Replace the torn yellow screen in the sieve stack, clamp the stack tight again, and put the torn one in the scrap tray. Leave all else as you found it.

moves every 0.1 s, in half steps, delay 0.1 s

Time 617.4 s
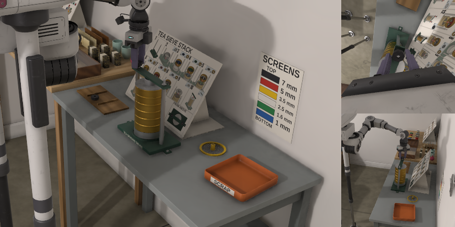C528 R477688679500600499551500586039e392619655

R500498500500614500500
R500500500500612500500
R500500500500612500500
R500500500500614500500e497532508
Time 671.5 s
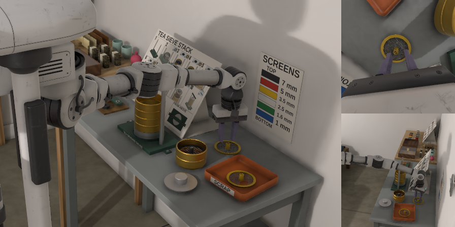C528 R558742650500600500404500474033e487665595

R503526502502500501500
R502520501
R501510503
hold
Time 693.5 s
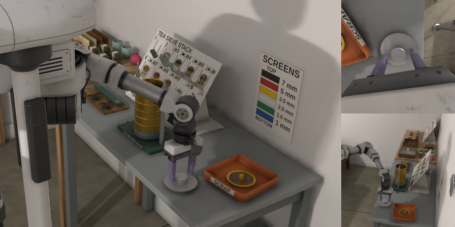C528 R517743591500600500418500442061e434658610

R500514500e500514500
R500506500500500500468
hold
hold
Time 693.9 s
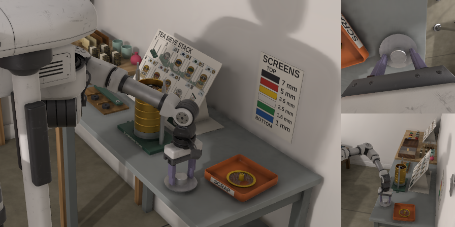C528 R517746591500600500418500442061e434660610

hold
hold
hold
hold
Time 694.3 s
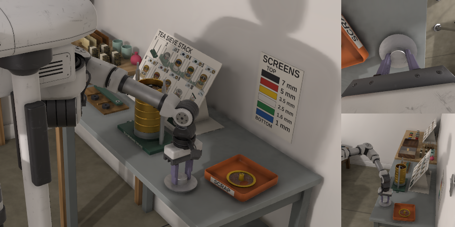C528 R517746591500600500418500442039e434660610

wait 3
R500480500
R500456500
R499430502
R500410504
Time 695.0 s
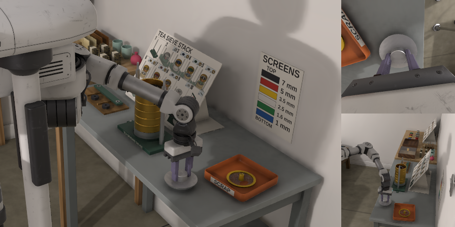C528 R517741591500600500418500442039e434658610

R499400509
R496398514e482450498
R491398525e474452496
R488400533e475452494
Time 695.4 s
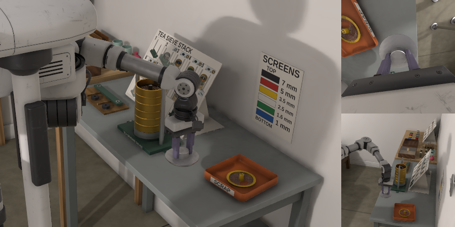C528 R516720593500600500418500442039e430646610

R485406542
R482410550
R478416557
R476422563
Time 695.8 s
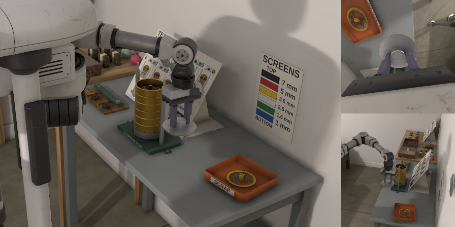C528 R513699601500600500418500442039e424636608

R474428571
R472434577
R469442582
R468448587
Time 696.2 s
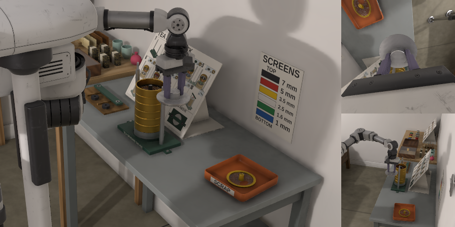C528 R507683616500600500418500442039e419630606

R466458590
R467466593
R465474596
R465482596
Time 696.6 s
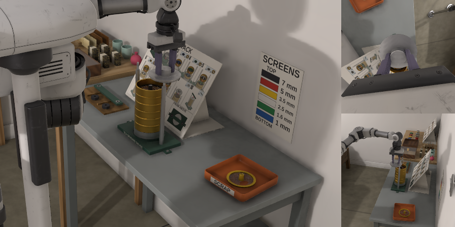C528 R499674636500600500418500442039e417627605

R465498596
R466514590
R474534571
R485550545
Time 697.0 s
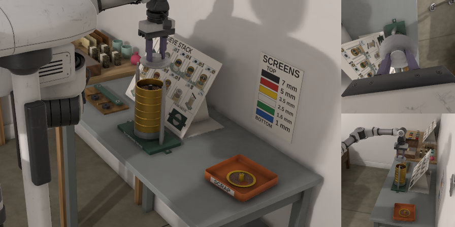C528 R491673657500600500418500442039e420628606

R493568522
R498576506
R500564500
R501544498
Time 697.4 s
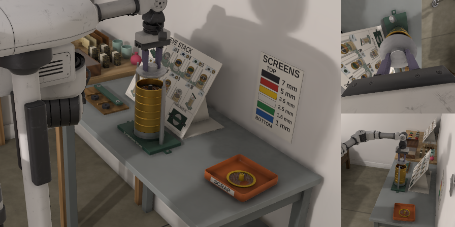C528 R489686663500600500418500442039e420635607

R498522499
hold
hold
hold
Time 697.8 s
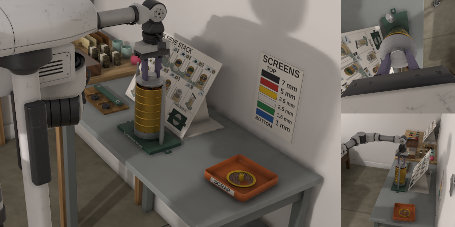C528 R489692663500600500418500442039e419638607

R503502499
R503506499
R503508499
R500508500
R500508500
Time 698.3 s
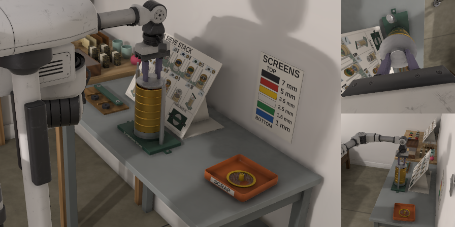C528 R489694663500600500418500442039e419639608

R500508500
R500508500
R500510500
R500508500
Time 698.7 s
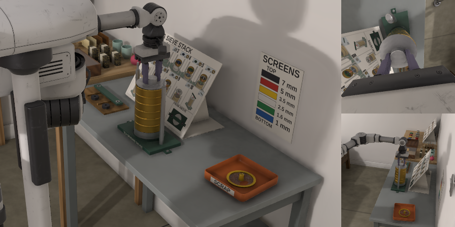C528 R489696663500600500418500442039e419640608

hold
R500500500
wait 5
R500500500500500500522
hold
hold
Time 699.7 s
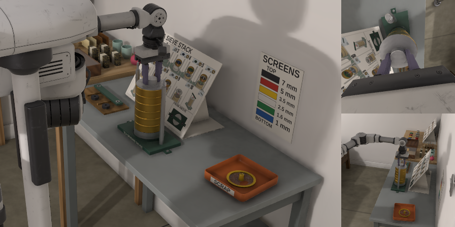C528 R489696663500600500418500442039e419640608

hold
hold
hold
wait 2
R500480500
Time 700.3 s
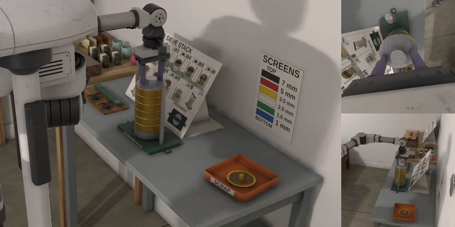C528 R489696663500600500418500442061e419640608

R500456500
R500436500
R497428501
R492440505
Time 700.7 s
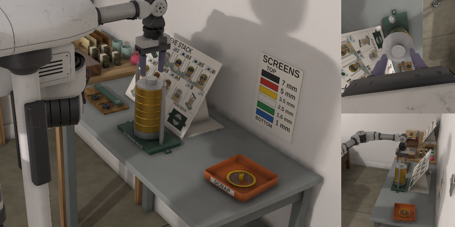C528 R489686663500600501418500442061e420636607

R485458509
R464466520
R447468528
R448474526
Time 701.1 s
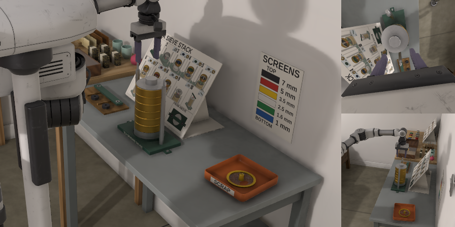C528 R484676666500600500418500442061e419631606

R461482520
R481490511
hold
hold
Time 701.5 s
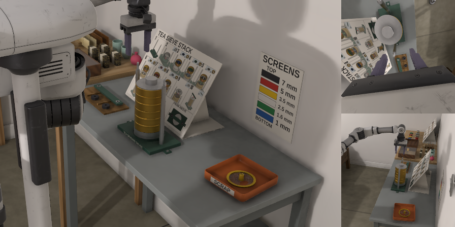C528 R477673669500600500418500442061e416629605

hold
B501501500
B503506500
B505513500
B508519500
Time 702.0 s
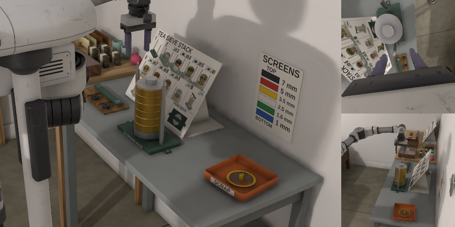C528 R477672671500600501418500442061e416629606

B511524500
B513530500
B515534500
B516537500
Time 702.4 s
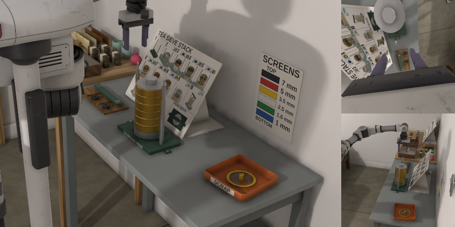C528 R474672683500600501418500442061e414629617

B517539500
B518540500
B518540500
B517539501
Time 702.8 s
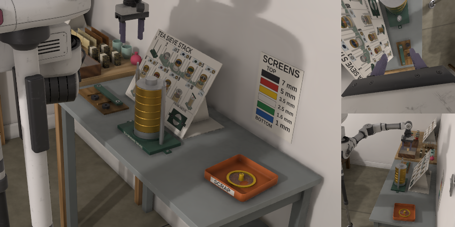C528 R469673701500600500418500442061e410629635

B516537501
B515534500
B513530500
B511525500
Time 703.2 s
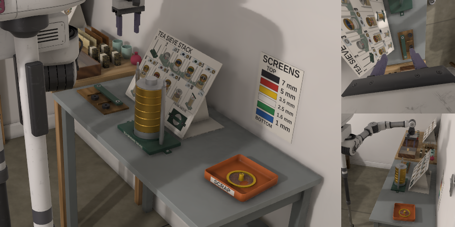C528 R465673719500600500418500442061e405629652

B509520500
B506514500
B503507500
hold
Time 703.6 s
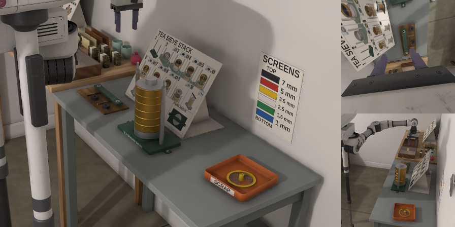C528 R463673727500600500418500442061e403629662

hold
hold
hold
hold
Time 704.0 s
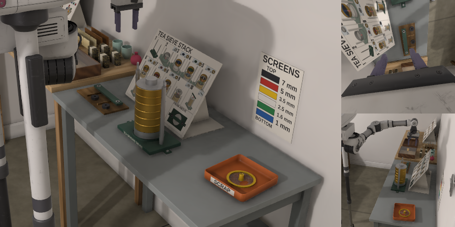C528 R463673727500600500418500442061e403629663

hold
hold
R493516503500500500485
R487536506
R480558509
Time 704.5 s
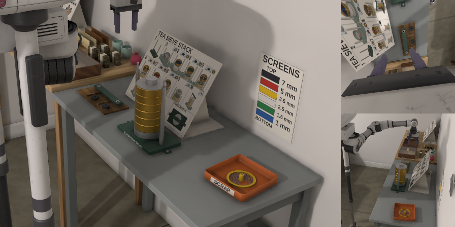C528 R462675727500600500418500442061e403630663

R475572513
R471584515500502500500
R471590515
R469592516
